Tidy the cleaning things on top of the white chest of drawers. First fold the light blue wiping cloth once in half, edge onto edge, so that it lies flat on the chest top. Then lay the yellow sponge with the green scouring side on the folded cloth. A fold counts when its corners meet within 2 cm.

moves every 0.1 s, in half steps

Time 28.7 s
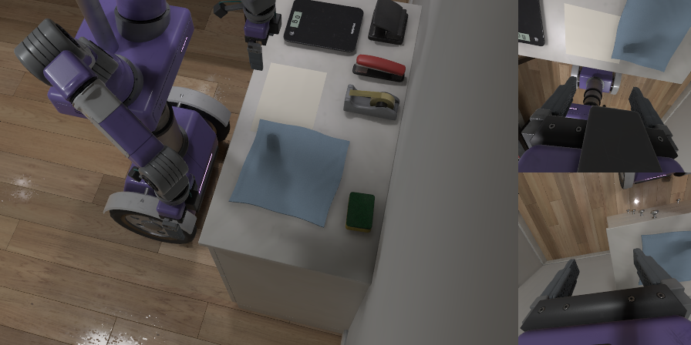C564 R438792366500600500526500596094e387706414 L482776465500600500474500404094e437704523

hold
R508508511500490500500 L499514494500510500500
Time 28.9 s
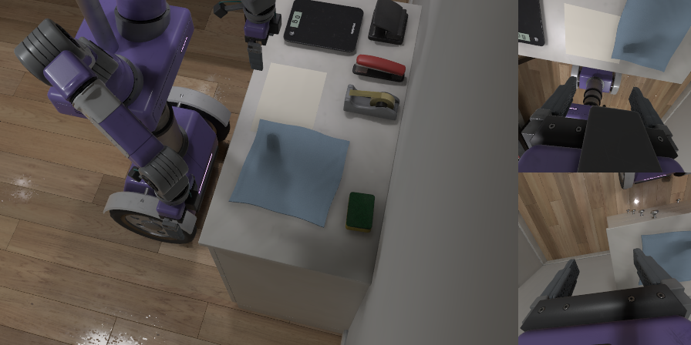C564 R438792366500600500526500597094e387706414 L482777465500600500473500404094e437704523

R522522529500476500487 L497536486497526499487
R534536547500460500500 L495560478497542499500
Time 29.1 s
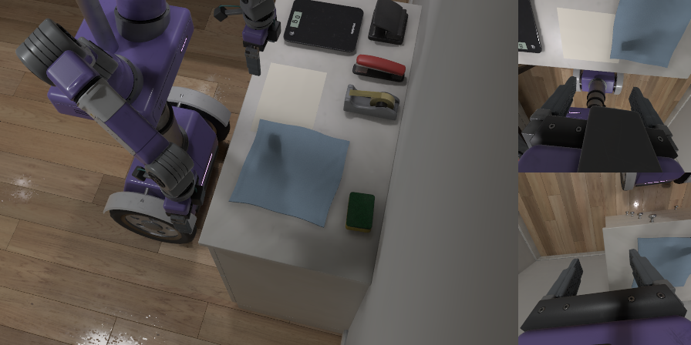C564 R441795370500600500514500599081e388706414 L482782463500600499461499408094e438705522

R544546561500448500487 L495578473496556497474
R547552563500442500500 L491584471496564497500
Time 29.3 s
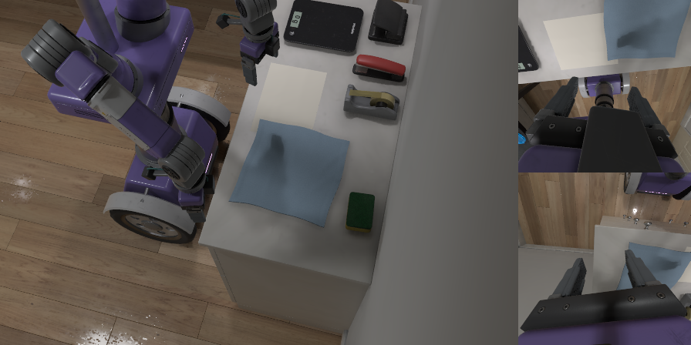C564 R446801377500600500493500600068e390706414 L481791460501600498442499419081e441707520

R544552561500442500486 L492582472496564497466
R540552554500442500500 L493578474495564498500
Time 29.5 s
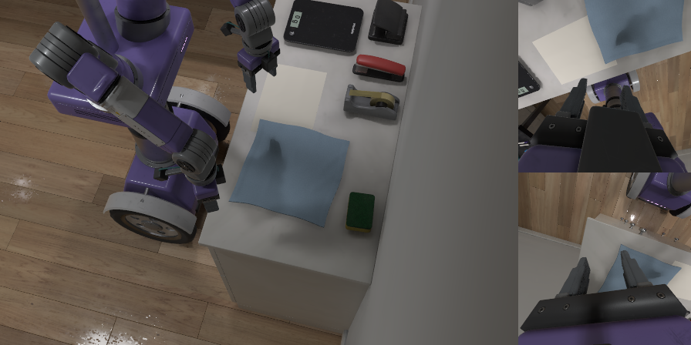C564 R450806383500600500472500596054e394707414 L480799457501600496424498435054e444710518

R538552550500440500486 L494576476495564498481
R533552546500440500500 L496574480495564498500
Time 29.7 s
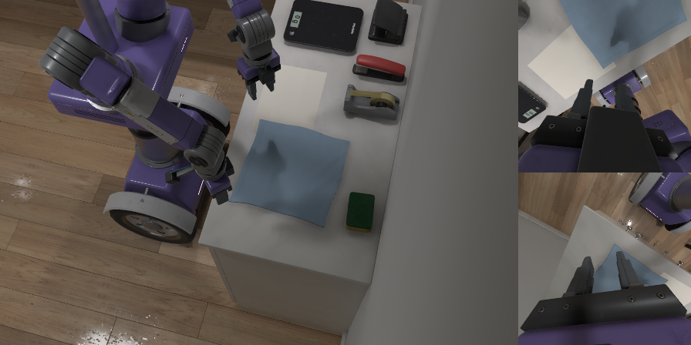C564 R454812389499600500451500587040e397709413 L480808454500600494410498456041e447713516

R529552541502440499489 L496570480495564498489
R526552536502442499500 L496568484495564496500
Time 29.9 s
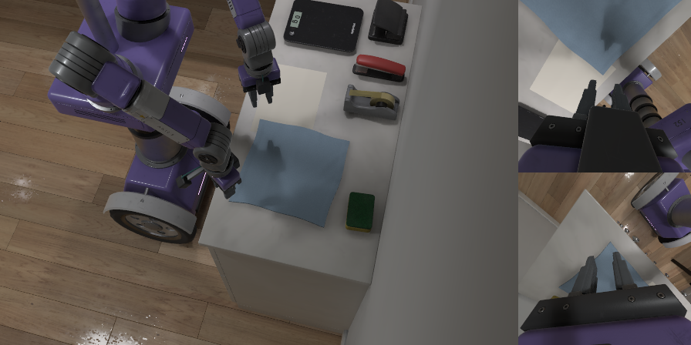C564 R457818393499600501432499574030e401711411 L479815452499600493402498479030e451717515

R523552531499442498500 L497566486495564496500
R518550525499446498500 L496558488496560497500
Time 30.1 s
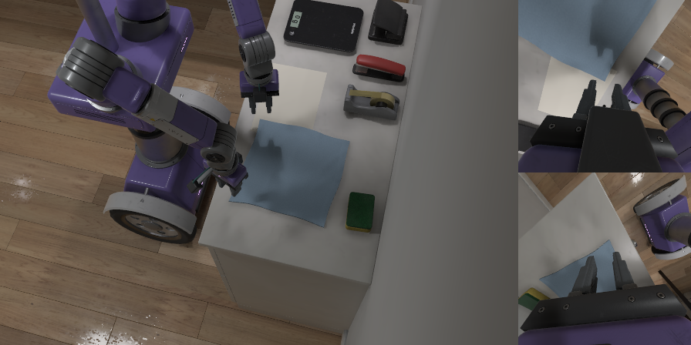C564 R459823396500600500418500557030e405714410 L479822451499600491400499503030e455721513

R513544520500452500500 L497548490497554499500
R509534513500460500500 L499538494497542499500
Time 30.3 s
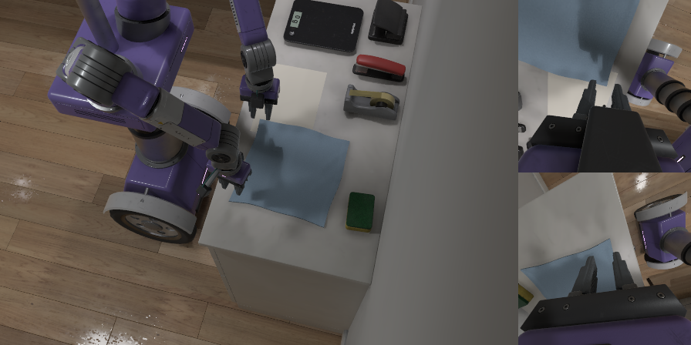C564 R461828398500600500409500542030e408716409 L479827450497600491402499522030e458725512

R506524508500472500500 L500528496497530499500
R503514505500484500500 L499516498497518499500
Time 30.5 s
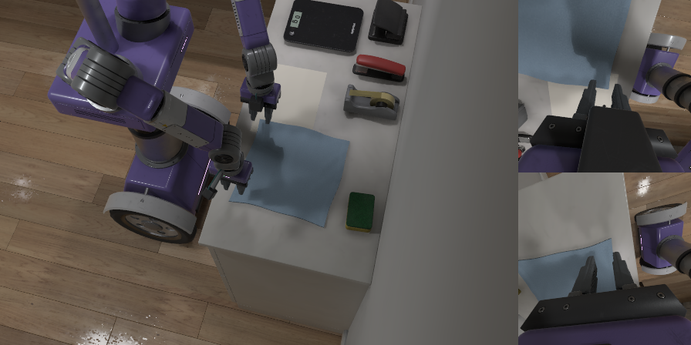C564 R461830399500600500406500534030e409718408 L479830449496599490405500531030e460728512

hold
hold
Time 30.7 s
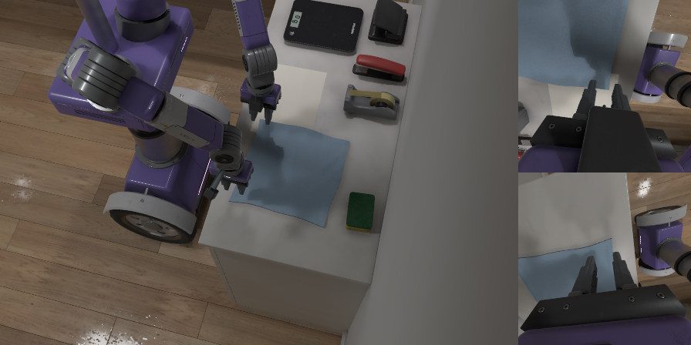C564 R461831399500600500405500532030e410718407 L479830449497599490405500532030e460728512

R499504498 L500502500
R499518498 L500518500
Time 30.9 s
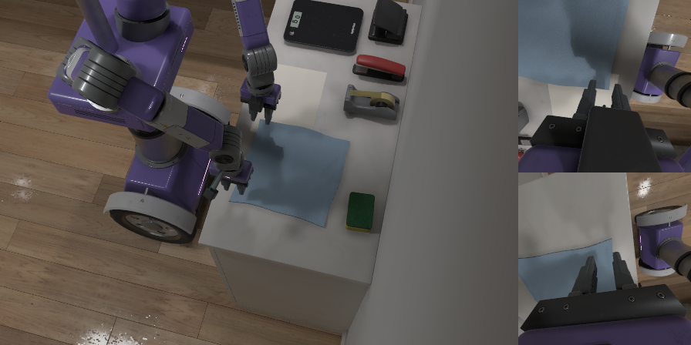C564 R461831399500600500405500533030e410718407 L479831449497599490405500532030e460728512

R501536497 L500536500
R501548497 L502548499
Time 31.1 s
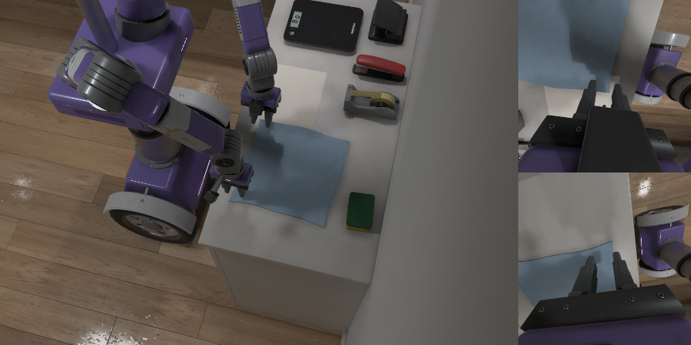C564 R461836399500600500405500533030e412720407 L479836449497599490405500532030e461730511

R501552497 L502550499
R500546500 L500546500
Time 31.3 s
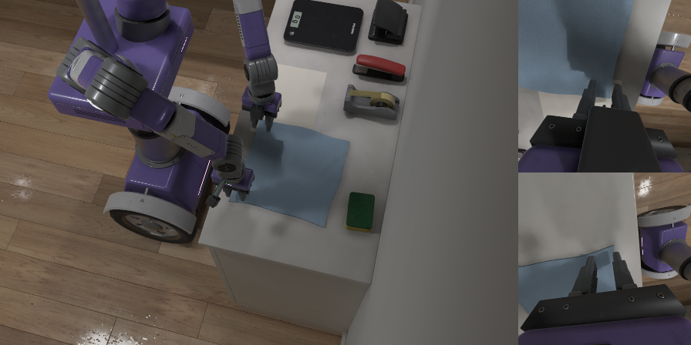C564 R461842398500600500405500533030e415724405 L479841449496599490405500532030e462733509

R500538500499500498500 L500538500
R500526500 L500526500
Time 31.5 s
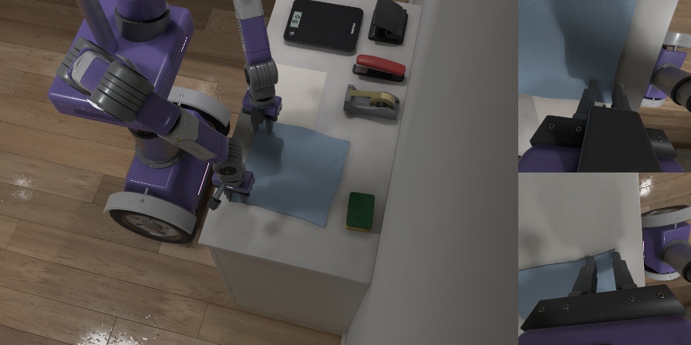C564 R461845398500600500405500533030e417726405 L479845449496599490405500532030e463735508

R500518500500500500496 L500518500500500500496
R502508499 L502508499
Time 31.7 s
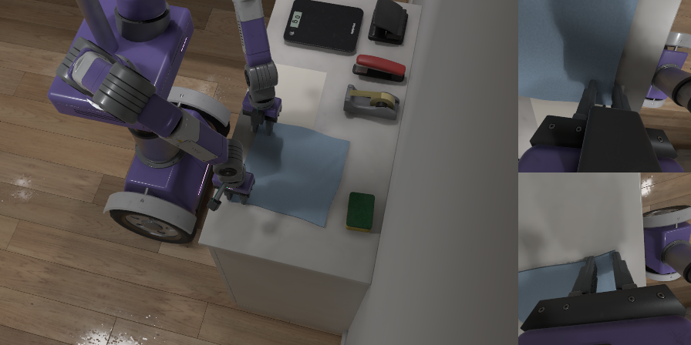C564 R461846398500600500405500533029e418727404 L479846449497599490405500532030e463737507

R502506499500500500490 L504506500500500500490
R504506498
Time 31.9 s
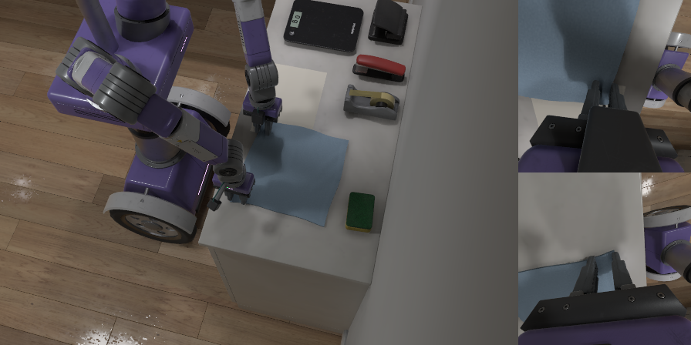C564 R462846398500600500405501533027e418727404 L479846449497599490405500532020e464737507

R504506498500500500490 L504506500500500500491
R502506499501500502492
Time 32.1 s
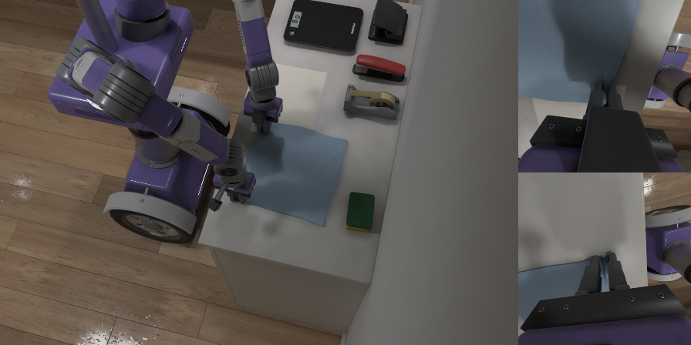C564 R462846398501600500405501533012e418727404 L480846449497599490405501532011e464737507

R504506498501500502491 L503506501500500500497
L504506500
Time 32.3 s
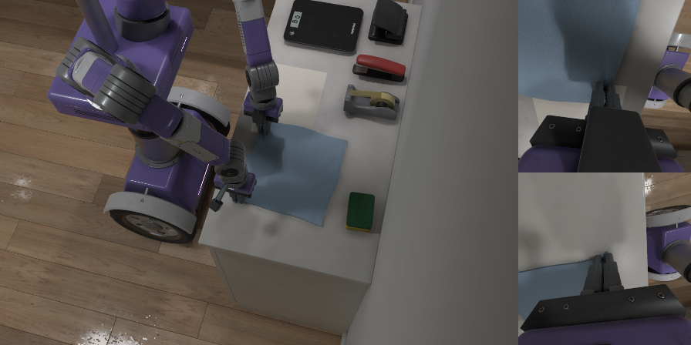C564 R462846398500600500405500533007e418728404 L480846449497599489405501532007e464737507

R504506498500500500497 L504506500501500502497
L504506500
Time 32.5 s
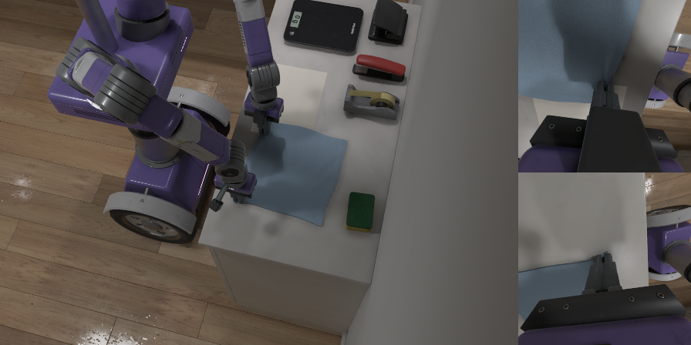C564 R463846398500600500405500533004e418728404 L480846449497599490405500532004e464737507

R504506498 L504506500
hold
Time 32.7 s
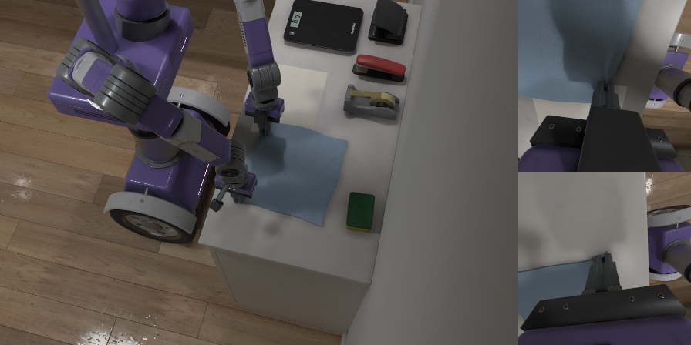C564 R463846398500600500405500533004e418728404 L480846449497599490405500532004e464738507

hold
R502506499500500500508 L501506502502500499508
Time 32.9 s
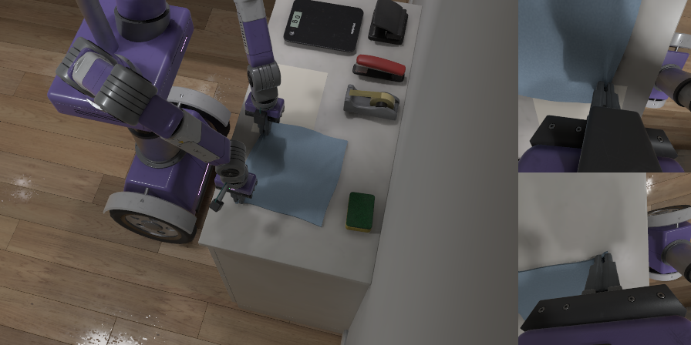C564 R463846398500600500405500533004e418728404 L480846449497599490405500532004e464738507

hold
hold
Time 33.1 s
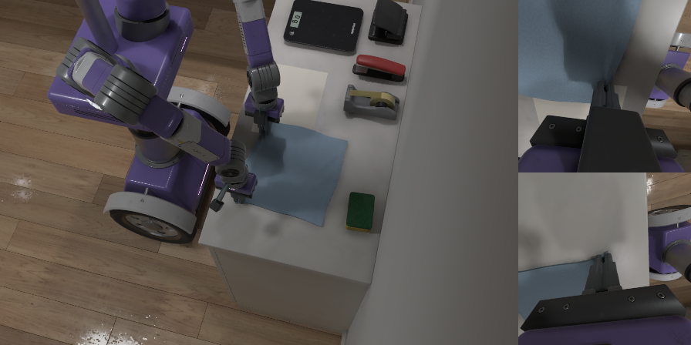C564 R463846398500600500405500533005e418728404 L480846449497599490405500532005e464737507

hold
hold
hold
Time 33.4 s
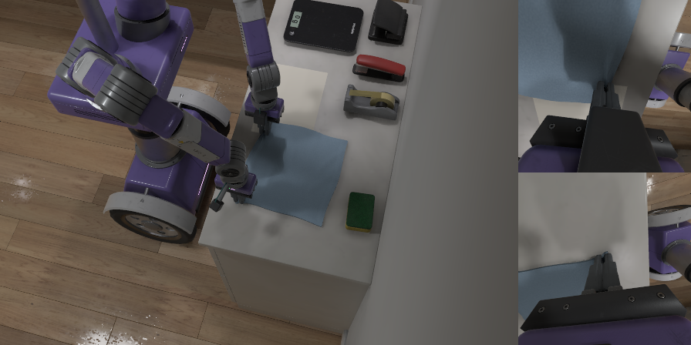C564 R463846398500600500405500533005e418728404 L480846449497599490405500532005e464737507

R502490499 L503490501
R504474498 L504472500
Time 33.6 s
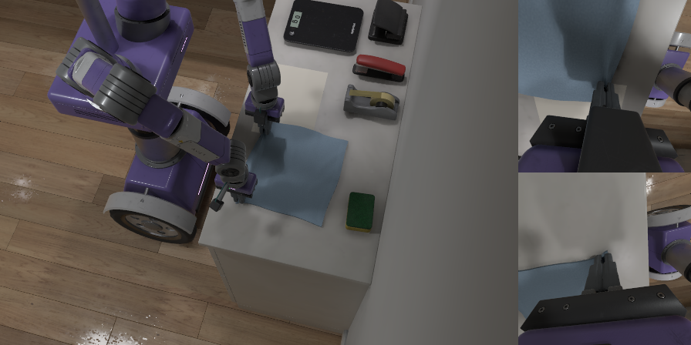C564 R463845398500600500405500533005e418727404 L481844449497599490405500532005e464737507

R505452497 L505450497498500501500
R505434497 L505434497495500503500
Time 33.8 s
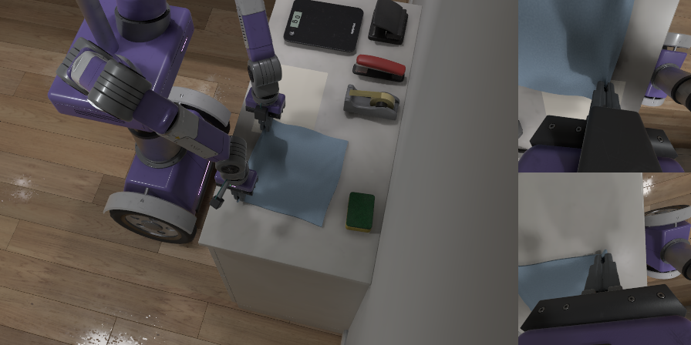C564 R464839397500600500405500533005e416725405 L481838448497599489405500532005e463734509

R507426496 L508428498493502504500
R510430497 L511432499493502504500
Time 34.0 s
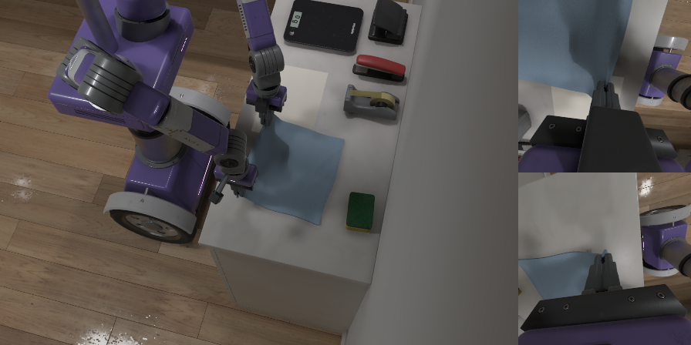C564 R465831397501600500405501533005e412721406 L482830448495599487406500533005e463731513

R510442497 L510444497493500504500
R510456497 L508458498493500504500
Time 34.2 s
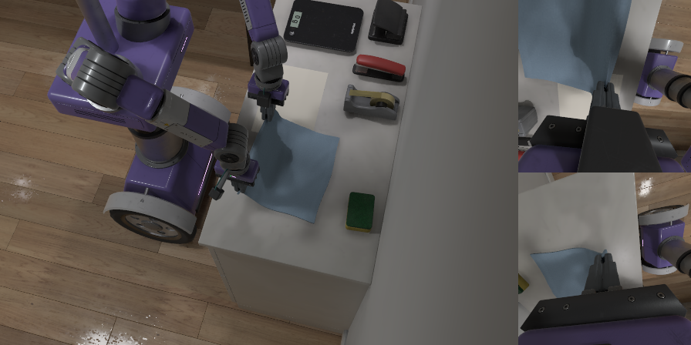C564 R466825397500600500405500533005e410718408 L483825448494598484405500533005e462729516

R506476499 L505476497
R502492499 L502494499498500501500
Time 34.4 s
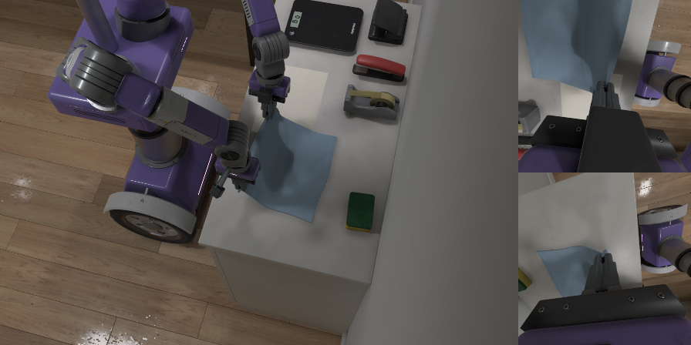C564 R466823397500600500405500533005e409717408 L484822448493598483406499533005e462728518

L502500499
hold
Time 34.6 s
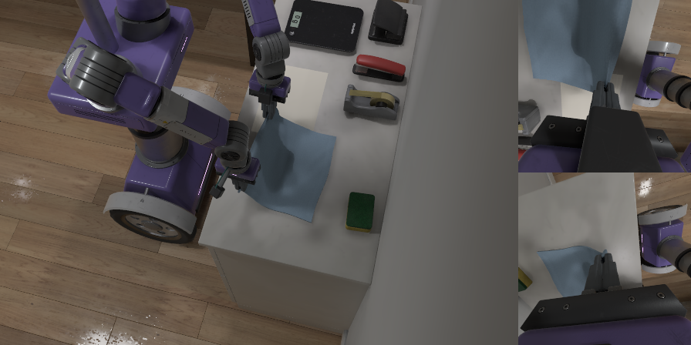C564 R466823397500600500405500533005e409717408 L484823447493598482406500533005e462728518

hold
hold
hold
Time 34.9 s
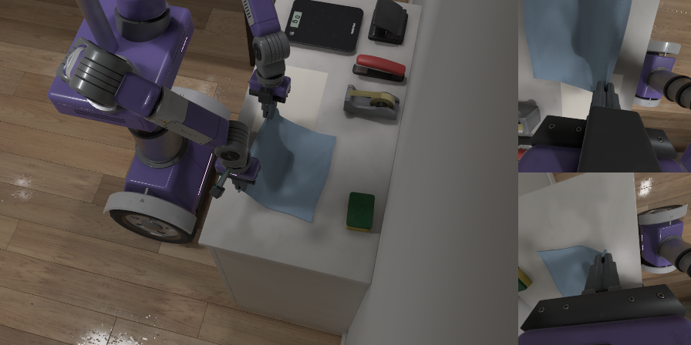C564 R466823397500600500405500533005e409717408 L484823447493598482406500533005e462728518

R521498493 L520498494499500498500
R545498487 L544498488496500497500
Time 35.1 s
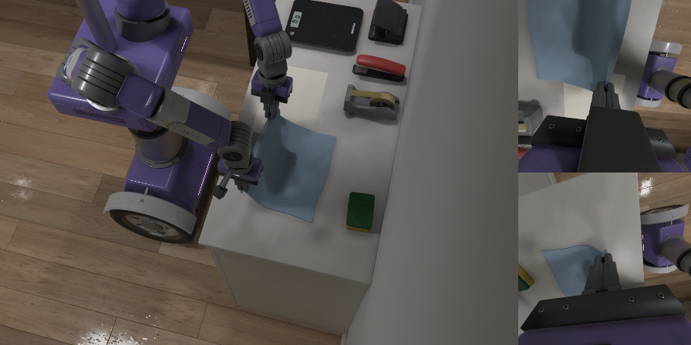C564 R468822396501600500405500533005e410718408 L485822447494598482406500533005e463728517

R566504483 L565504481496500497500
R577512479498498501500 L576510478495500496500
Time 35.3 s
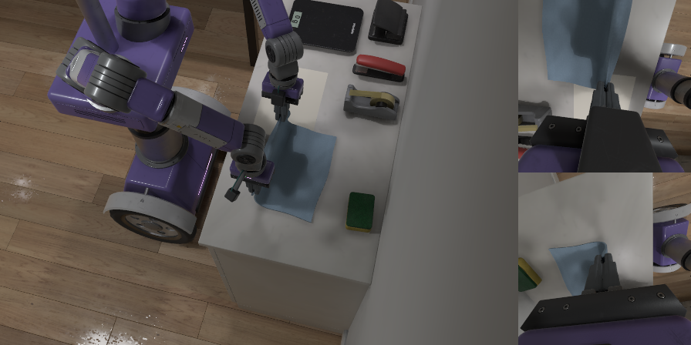C564 R477823394500600500405500533005e414722407 L494823444495598480406502533005e465732516

R578524477 L578522477494500494500
R575536478 L576534478494498492500
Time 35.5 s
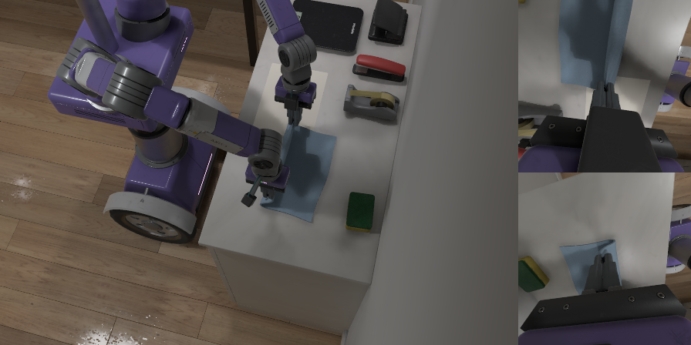C564 R485826391499600500405500532005e421728406 L503826442497598478406504533005e467738514

R568548480 L569546481494498492500
R561556483 L561552483494500492500
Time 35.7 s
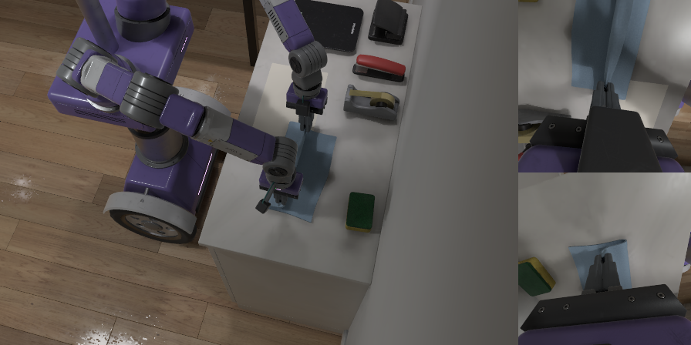C564 R493831389499600500405499532005e427735406 L510831440500597476406507532005e469744512

R549556485 L551552484494500494500
R539550488 L538548487495500496500
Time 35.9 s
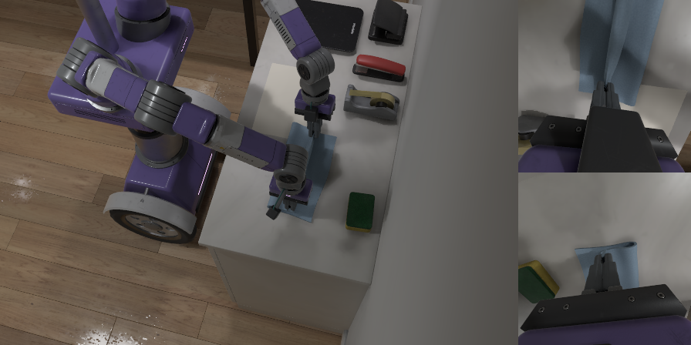C564 R498837388499600500405499532005e433743406 L515836438501597474406510532005e471751509

R527538490 L527538490
R520526494 L520526494
